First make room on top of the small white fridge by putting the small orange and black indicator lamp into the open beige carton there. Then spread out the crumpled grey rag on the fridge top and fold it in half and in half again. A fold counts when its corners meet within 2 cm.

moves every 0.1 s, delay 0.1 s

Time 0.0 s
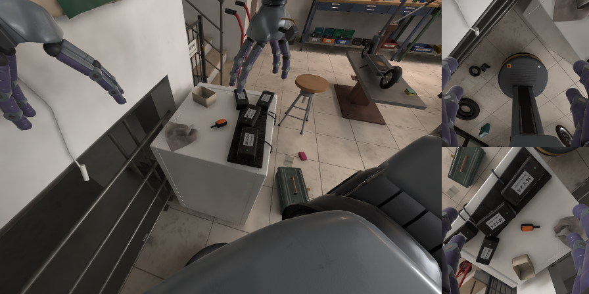C550 R529565380500600500412500452151t522413676i522587676m478587676r478413676e608504310 L419553328500600500588500548151t522588676i522412676m478412676r478588676e388487226 E472550

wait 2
R501500500
R503500501
R505500502500500501500
R507499503
R509500504500500502500
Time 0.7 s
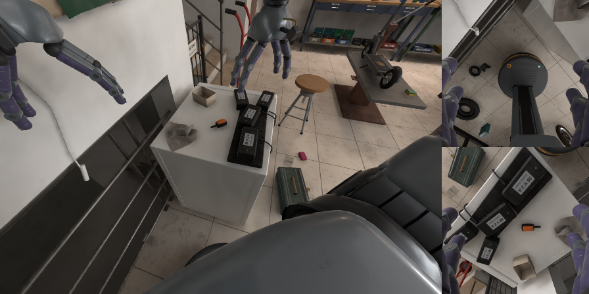C550 R530565381499600500412500452151t522413676i522587676m478587676r478413676e609505309 L419553328500600500588500548151t522588676i522412676m478412676r478588676e388487226 E472550

R510501505500499502500e507506496
R512501505500499502500
R513501505500499502500
R514502505501499502500e509509496
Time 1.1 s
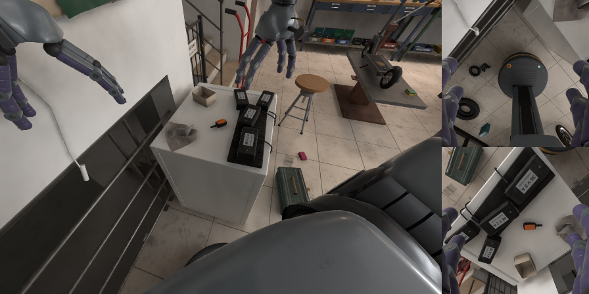C550 R534565383496600500413497451151t522413676i522587676m478587676r478413676e612508308 L419553328500600500588500548151t522588676i522412676m478412676r478588676e388487226 E472550

R515504506501499503500
R515505506500498503500
R516506507500498503500e508511496
R516506507500498503500
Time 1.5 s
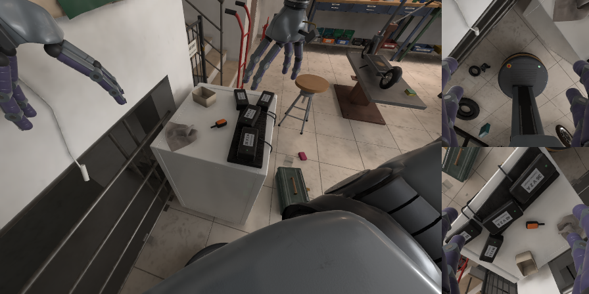C550 R541567386491600501414493449151t522413676i522587676m478587676r478413676e617515307 L419553328500600500588500548151t522588676i522412676m478412676r478588676e388487226 E472550

R515507506500497504500
R514510506500496504500
R513512507500496504500
R512513507500495504500e507521502
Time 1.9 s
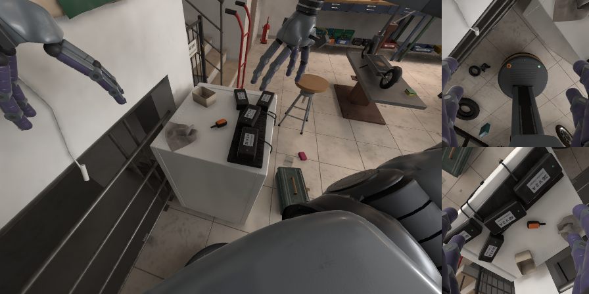C550 R547570389485599500417487445151t522413676i522587676m478587676r478413676e621521305 L419553328500600500588500548151t522588676i522412676m478412676r478588676e388487226 E472550

R509514506499494504500e507524503
R507516506499494504500e505523504
R505517506500493504500e504522505
R501517506500492504500e503523506
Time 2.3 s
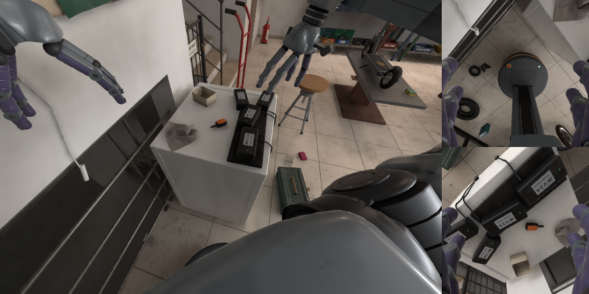C550 R552576392478598498424481438151t522413676i522587676m478587676r478413676e624531306 L419553328500600500588500548151t522588676i522412676m478412676r478588676e388487226 E472550

R498518506501492504500e501523508
R495519506501491504500e500523509
R492518507501490504500e497522512
R489518506500489503500
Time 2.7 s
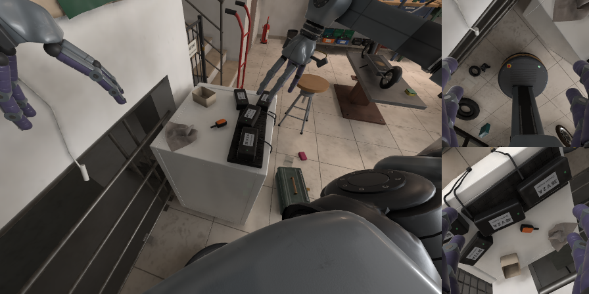C550 R551585394472596495434477429151t522413676i522587676m478587676r478413676e625542309 L419553328500600500588500548151t522588676i522412676m478412676r478588676e388487226 E472550

R486518506501489503500
R483517506502488503500
R481515505502487502500
R479514505502487502500e489517517 Le501500500
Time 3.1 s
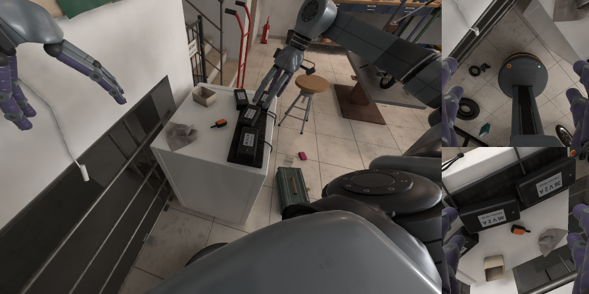C550 R544593397468594491449475418151t522413676i522587676m478587676r478413676e622550315 L419553328500600500588500548151t522588676i522412676m478412676r478588676e388487226 E472550

R477513505502487501500
R472512506503484501500
R471511505504484501500e485508520
R474509504504486500500e487502516
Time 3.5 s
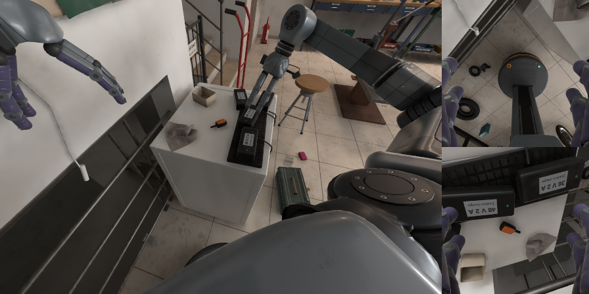C550 R534598399468594487468476408151t522413676i522587676m478587676r478413676e616557324 L419553328500600500588500548151t522588676i522412676m478412676r478588676e388487226 E472550

R475506504504486499500
R475505504504486499500e484500517
R475503503504487499500
R477501504504487498500e484496516
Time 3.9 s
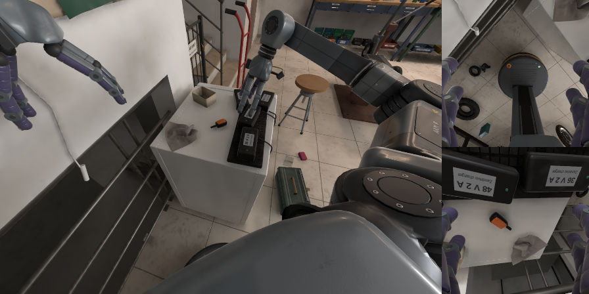C550 R523602401472595485490482402151t522413676i522587676m478587676r478413676e609559331 L419553328500600500588500548151t522588676i522412676m478412676r478588676e388487226 E472550

R478501503504487497500
R479497504505487497500e484492514
R480498503505488497500
R482497504505489497500e486491511
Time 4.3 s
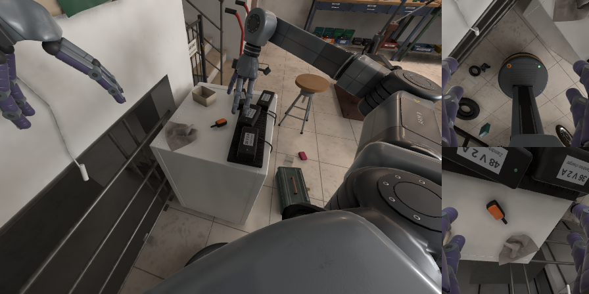C550 R514602402479597486510488401151t522413676i522587676m478587676r478413676e601556338 L419552328500600500588500548151t522588676i522412676m478412676r478588676e388487226 E472550

R484497504505489496500
R486496504505489496500e487489509 Le501500500
R487496503504490496500
R489494504504492496500e489489506
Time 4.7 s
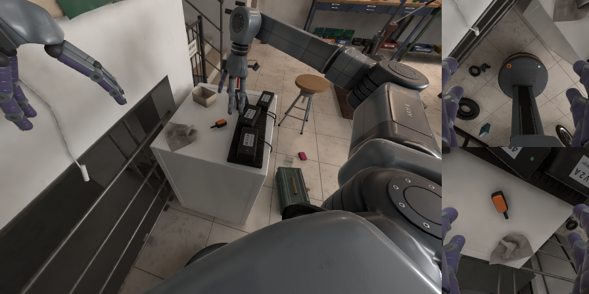C550 R506601404487599490527494404151t522413676i522587676m478587676r478413676e595552343 L419553328500600500588500548151t522588676i522412676m478412676r478588676e388487226 E472550

R491495503504492496500
R492495503504493497500e492489504
R493495503504494497500 Le498502500
R494494503503494497500e492491503
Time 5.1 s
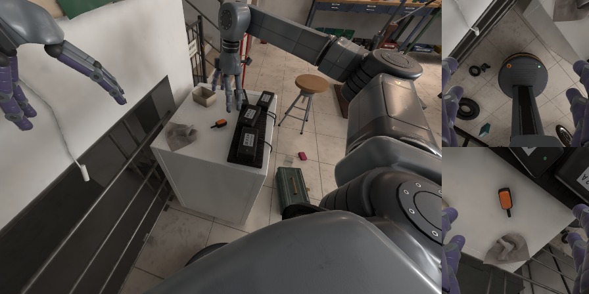C550 R502599406493600494538497408151t522413676i522587676m478587676r478413676e590548346 L419554328500600500588500548151t522588676i522412676m478412676r478588676e388487226 E472550

R495496503502495497500
R496495503503496497500
R497497502502497498500e496493501
R498497501501498499500
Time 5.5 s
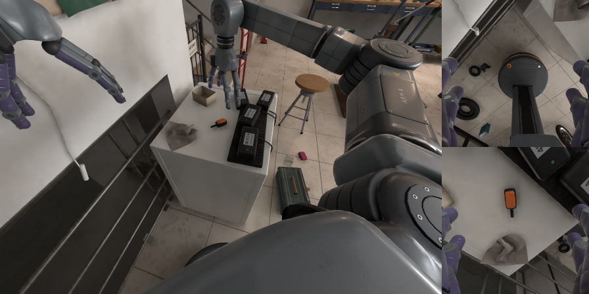C550 R500596408498600498545499411151t522413676i522587676m478587676r478413676e586544347 L419552328500600500588500548151t522588676i522412676m478412676r478588676e388487226 E472550

R499497501501498499500
hold
hold
hold
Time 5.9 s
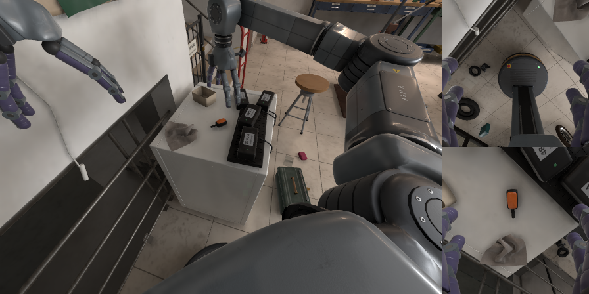C550 R500595408500600500548500412151t522413676i522587676m478587676r478413676e585542347 L419552328500600500588500548151t522588676i522412676m478412676r478588676e388487226 E472550

R499506500t500507500i500493500m500493500r500507500
R498513501t500512500i500488500m500488500r500512500
R498520501t500511500i500489500m500489500r500511500
R498525501t500508500i500489500m500489500r500511500
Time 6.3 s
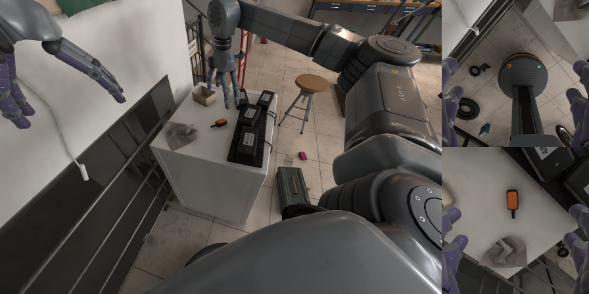C550 R499598409500600500548500412141t522420676i522580676m478580676r478420676e585543348 L419552328500600500588500548151t522588676i522412676m478412676r478588676e388487226 E472550

R498529501501499500500t500506500i500489500m500489500r500511500
R498532502t500505500i500489500m500489500r500511500
R498532502t500506500i500489500m500489500r500511500
R498532502500500500500t500507500i500489500m500489500r500511500e497506502
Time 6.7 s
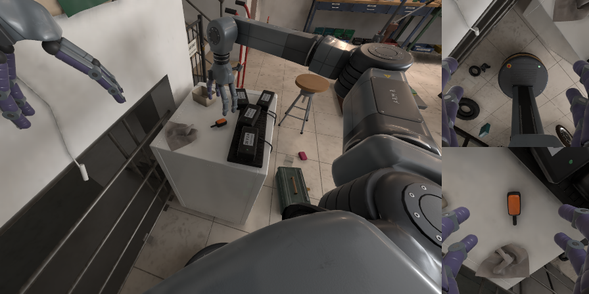C550 R498611409500600500549500413117t522430676i522566676m478566676r478434676e585547348 L419552328500600500588500548151t522588676i522412676m478412676r478588676e388487226 E472550

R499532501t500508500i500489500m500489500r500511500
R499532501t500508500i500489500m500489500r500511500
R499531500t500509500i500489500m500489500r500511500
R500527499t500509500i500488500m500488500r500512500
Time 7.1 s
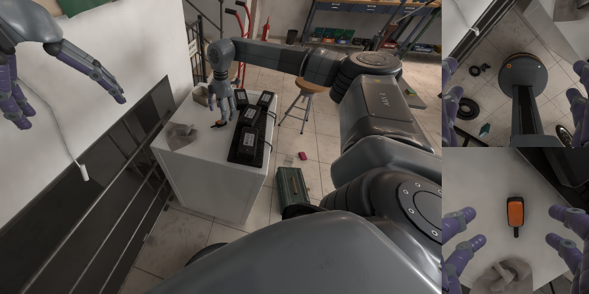C550 R498626410500600500549500413094t522439676i522553676m478553676r478447676e583551349 L419553328500600500588500548151t522588676i522412676m478412676r478588676e388487226 E472550

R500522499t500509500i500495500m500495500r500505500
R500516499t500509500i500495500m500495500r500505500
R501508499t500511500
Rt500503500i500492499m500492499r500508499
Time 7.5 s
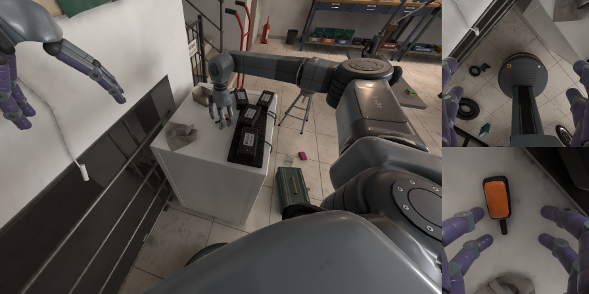C550 R498636410500600500549500413073t522451676i522543676m478543676r478457676e583554349 L419553328500600500588500548151t522588676i522412676m478412676r478588676e388487226 E472550

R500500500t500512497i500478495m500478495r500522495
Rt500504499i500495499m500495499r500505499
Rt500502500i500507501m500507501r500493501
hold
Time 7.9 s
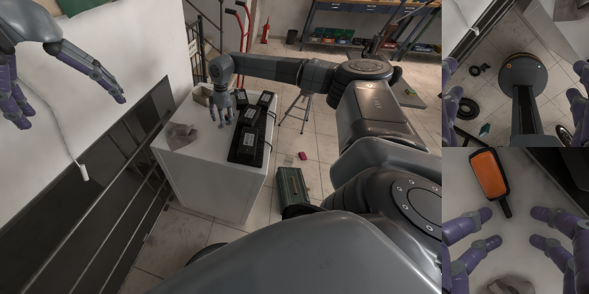C550 R498637410500600500549500413047t522462675i522528674m478528674r478472674e583554349 L419553328500600500588500548151t522588676i522412676m478412676r478588676e388487226 E472550

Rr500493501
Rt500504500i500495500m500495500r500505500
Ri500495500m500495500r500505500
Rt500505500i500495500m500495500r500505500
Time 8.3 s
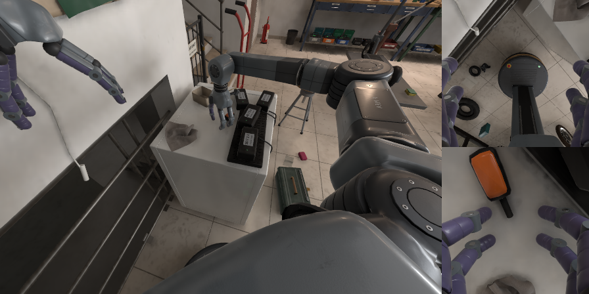C550 R498637410500600500549500413059t522461676i522539676m478539676r478461676e583554349 L419553328500600500588500548151t522588676i522412676m478412676r478588676e388487226 E472550

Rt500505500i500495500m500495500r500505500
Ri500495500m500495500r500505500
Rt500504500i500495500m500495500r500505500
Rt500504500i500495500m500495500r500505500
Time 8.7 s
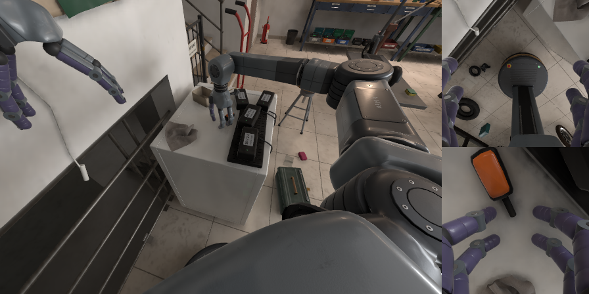C550 R498637410500600500549500413046t522467676i522532676m478532676r478468676e583554349 L419553328500600500588500548151t522588676i522412676m478412676r478588676e388487226 E472550

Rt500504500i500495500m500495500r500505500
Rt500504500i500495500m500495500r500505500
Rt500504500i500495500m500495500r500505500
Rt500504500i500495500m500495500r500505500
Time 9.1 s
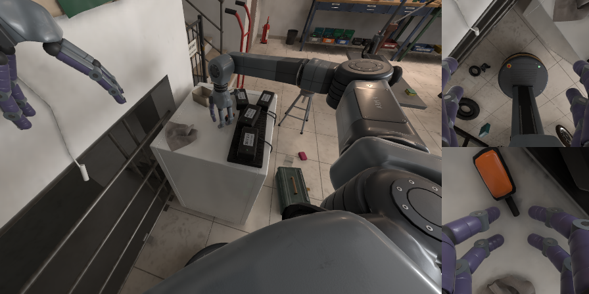C550 R498637410500600500549500413036t522472676i522526676m478526676r478474676e583554349 L419553328500600500588500548151t522588676i522412676m478412676r478588676e388487226 E472550

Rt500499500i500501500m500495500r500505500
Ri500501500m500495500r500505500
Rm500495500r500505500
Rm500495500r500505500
